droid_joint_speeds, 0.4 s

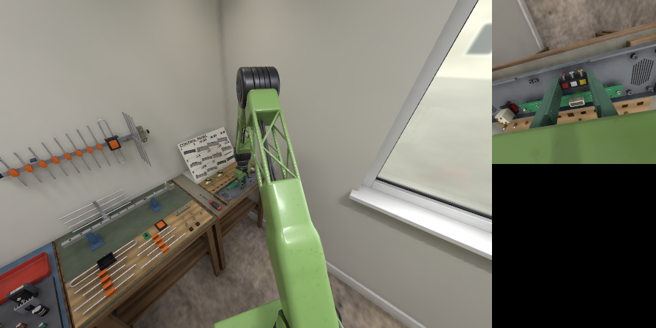R joints 3 44 109 1 26 143, 826 -39 31, 1 0 -100, -55 83 0, 43. Torso joints 615. Base. Camera 25 170 760, 79 -23 -56, -28 -96 0

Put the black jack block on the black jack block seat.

[0.00, 0.01, -0.02, -0.03, 0.03, 0.03, 0.68, 0.000, 0.000, 0.000, 0.000]
